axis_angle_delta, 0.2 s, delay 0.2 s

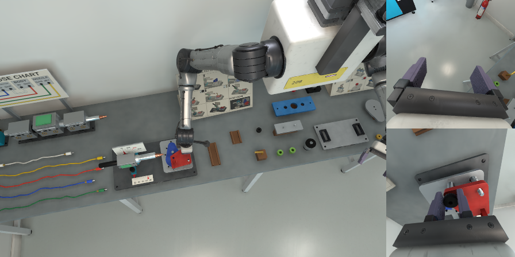R 53 -458 125, -1 0 -100, 99 -12 -1, 28. L 372 278 320, 59 -58 -56, -73 -69 -6, 94. Base. Camera 538 -515 1411, -42 8 -91, 21 98 -1

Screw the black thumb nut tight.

right position: 0.1 -0.1 0.0; rotation: 0.00 0.00 -1.00 54.4; gripper: 0.0
left position: 0.0 -0.1 0.0
base: 0.0 0.0 0.0
